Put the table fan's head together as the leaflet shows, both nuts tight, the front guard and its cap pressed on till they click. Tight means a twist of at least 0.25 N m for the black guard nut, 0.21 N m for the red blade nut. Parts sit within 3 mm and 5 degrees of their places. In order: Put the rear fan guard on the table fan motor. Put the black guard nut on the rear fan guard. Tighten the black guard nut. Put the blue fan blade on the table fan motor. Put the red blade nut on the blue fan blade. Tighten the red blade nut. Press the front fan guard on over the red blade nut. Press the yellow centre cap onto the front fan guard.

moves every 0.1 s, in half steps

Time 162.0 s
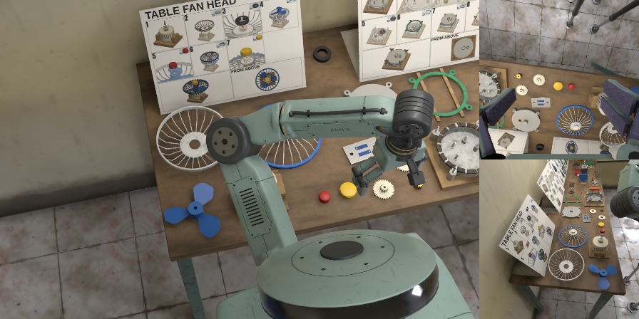C561 R574798404500600500406500465120e494778415

hold
B505499497
B517496490
B533492480
B546488473
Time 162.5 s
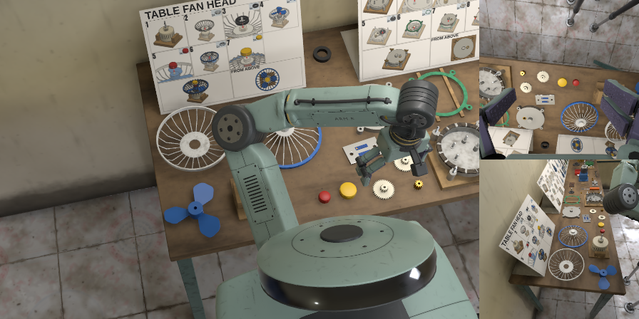C561 R577798412500600501405500469120e496778423

B552486469
B548487472
B539490476
B524494486
hold
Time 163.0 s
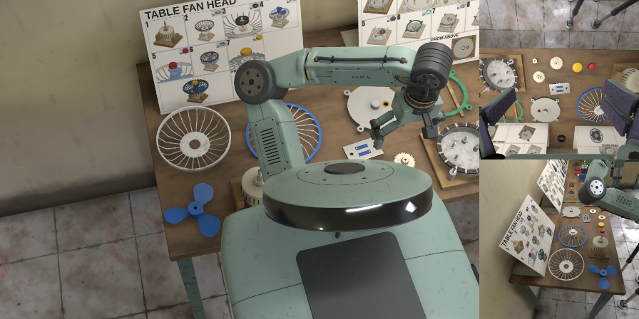C561 R586798430500600500403500477120e508778450

hold
hold
hold
hold
hold
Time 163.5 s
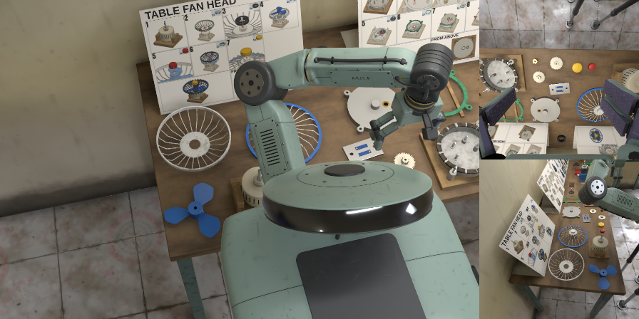C561 R585798430500600500403500477120e507778450

hold
R489504502500500500460e478490488
R473510506500498500460e454486477
R444518511500496500460e423490465
R423524514500498500460e405506460
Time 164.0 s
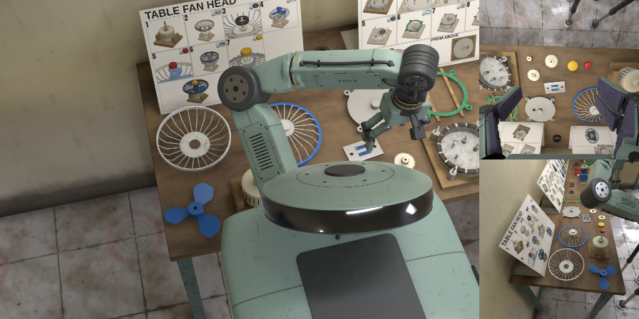C561 R578801431500600500403500475102e499776446

R405532518500498500460e390518447
R400536519500498500460e382512427
R396538521499498501460e384512414
R396536521499498501460e395512409
R399534521500498500460e408516405
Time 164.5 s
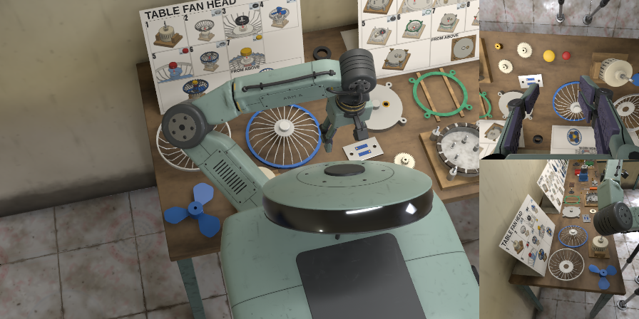C561 R551810436500600500404500474057e469780427

R399532521501496501460e417506388
R397534519501496501466e429508386
R396534521e441512391
R395536522499498501500e451510389
R397536522e465508398
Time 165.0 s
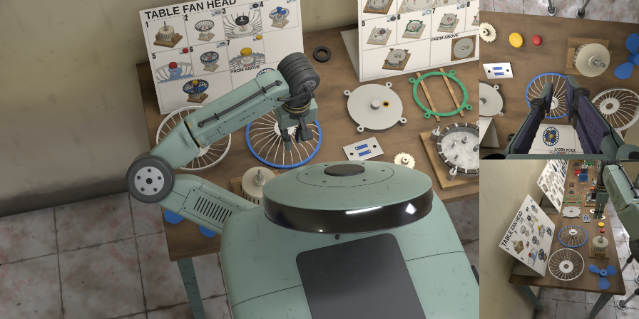C561 R526819441501600500404501471018e451784397

R397534522501498501500e475502403
R396534524501496501500e480508414
R393534523e488502420
R399534524501498501500e491512437
R396534524e489526453
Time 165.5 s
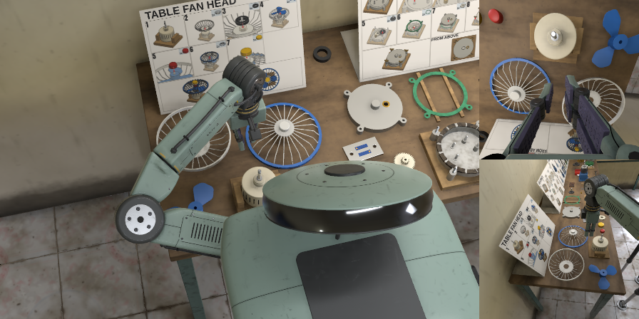C561 R499828446501600500405501469018e446786375

R396536524501498501500e490530463
R397536522500496503500e500504462
R399534521e501498469
R399532524501498501500e496512481
R400534525501498501500e493524493
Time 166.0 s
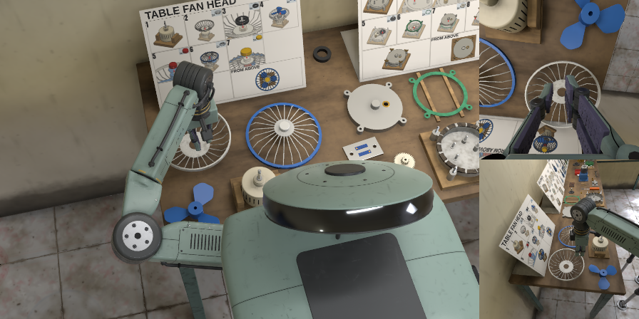C561 R468838452501600500405501467018e445791366

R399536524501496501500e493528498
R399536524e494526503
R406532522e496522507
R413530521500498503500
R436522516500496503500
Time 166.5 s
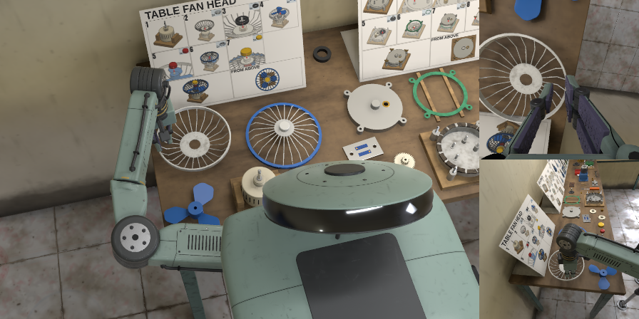C561 R444847457501600499406500465018e443797367

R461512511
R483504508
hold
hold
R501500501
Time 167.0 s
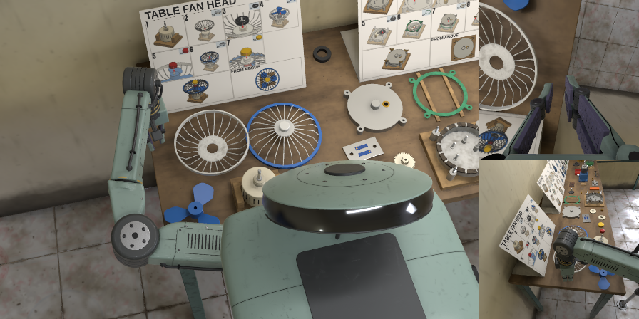C561 R440848458500600500407500464018e443799368

hold
hold
R510502499
R523504495
R544506492
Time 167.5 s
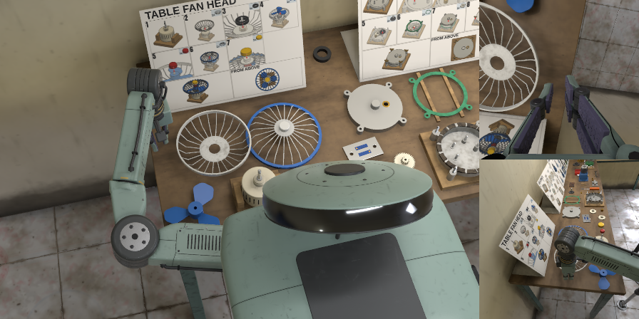C561 R443849457500600500407500464018e443799368

R558510489500502500500e500498489
R556522489e500502489
R541532491e499512493
R521544496e497522497
R507548499e497524497
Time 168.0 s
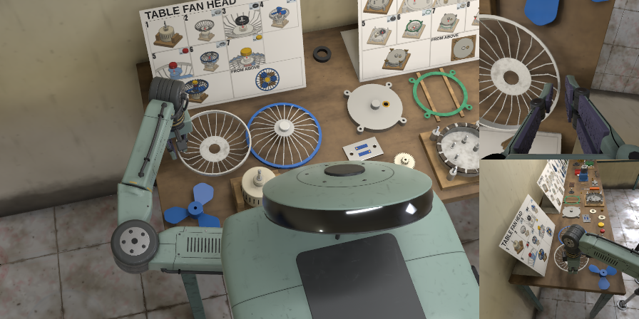C561 R454857455499600500406499465018e443801366

R500540500e497520497
R499524501501500499482
R499510501
R500508500
hold
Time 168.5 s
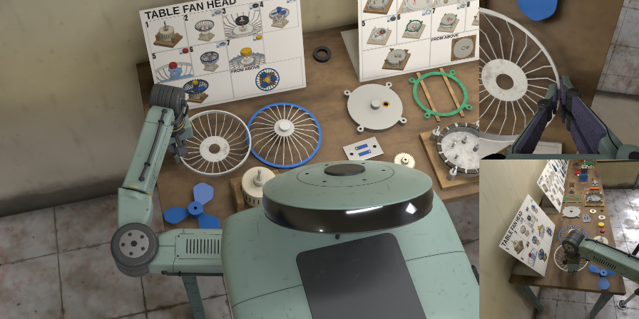C561 R454862455500600500406500465003e443805365

hold
hold
R500498500
R500492500
R501482501
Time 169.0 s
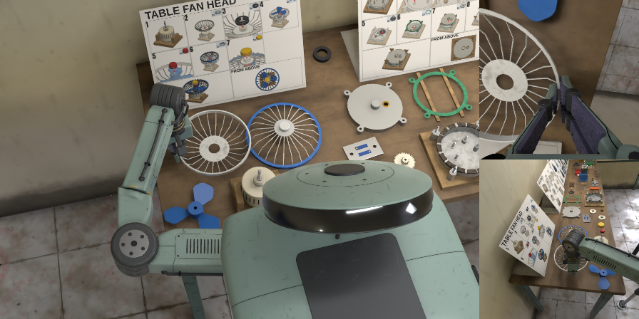C561 R454861455500600500406500465002e443804365

R501468501
R500454500
R500446500
R501448499e506470503
R500460500
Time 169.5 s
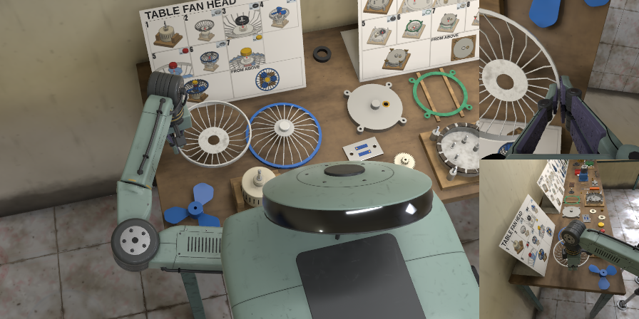C561 R454849455500600500406500465002e443799366

R500474500
hold
hold
hold
hold
R500488500500516500500
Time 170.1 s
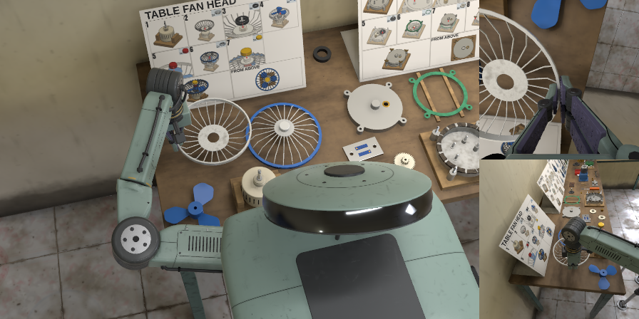C561 R454847455500600500406500465002e444797366

R500474500500530500500
R504452499500536500500
R507432496500536500500e506464503
R520416489499536499500e516432493
R535412481499536499500e519430488
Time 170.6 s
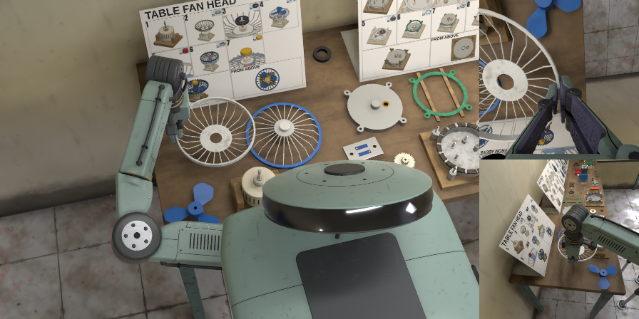C561 R456833454500600500400500495002e445789366

R555424471500536500500e516454485
R569440463500536500500e509474483
R581458457500536497500e506488483
R584476455499534496500e503496486
R581500457499536499500
